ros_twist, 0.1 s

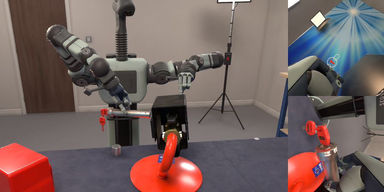R 482 4 235, 50 42 -76, -87 29 -40, 20, tips 12 24 104, 20 55 106, 6 57 106, -9 36 47. L 519 207 315, 66 -24 -71, -67 24 -71, 0, tips 17 -37 68, 14 -40 105, 5 -37 62, -9 -34 56. Camera 1323 -25 565, -95 11 -30, 12 99 0

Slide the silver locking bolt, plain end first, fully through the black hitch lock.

right_twist: {linear: {x: 0.000, y: 0.007, z: 0.005}, angular: {x: 0.08, y: 0.00, z: 0.04}}
right_gripper: {position: 0.005}
right_thumb: {thumb_x: 0.000, thumb_y: 0.000, thumb_z: 0.000}
right_index: {index_x: 0.000, index_y: 0.000, index_z: 0.000}
right_middle: {middle_x: 0.000, middle_y: 0.000, middle_z: 0.000}
right_ring: {ring_x: 0.000, ring_y: 0.000, ring_z: 0.000}
left_twist: {linear: {x: 0.000, y: 0.000, z: 0.000}, angular: {x: 0.00, y: 0.00, z: 0.00}}
left_gripper: {position: 0.000}
left_thumb: {thumb_x: 0.000, thumb_y: 0.000, thumb_z: 0.000}
left_index: {index_x: 0.000, index_y: 0.000, index_z: 0.000}
left_middle: {middle_x: 0.000, middle_y: 0.000, middle_z: 0.000}
left_ring: {ring_x: 0.000, ring_y: 0.000, ring_z: 0.000}
